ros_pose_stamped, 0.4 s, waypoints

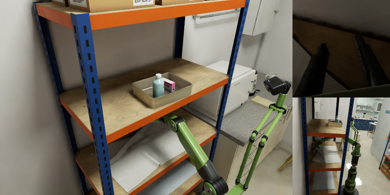R 689 40 995, 64 53 -56, 57 -81 -13, 45. Camera -253 595 1875, 67 -54 -50, -63 -78 -1
pose: {position: {x: 0.6887, y: 0.0404, z: 0.9946}, orientation: {x: -0.851, y: -0.235, z: -0.428, w: 0.193}}
gripper: {position: 0.0450}

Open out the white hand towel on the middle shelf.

pose: {position: {x: 0.6788, y: 0.2056, z: 0.9982}, orientation: {x: -0.789, y: -0.375, z: -0.432, w: 0.224}}
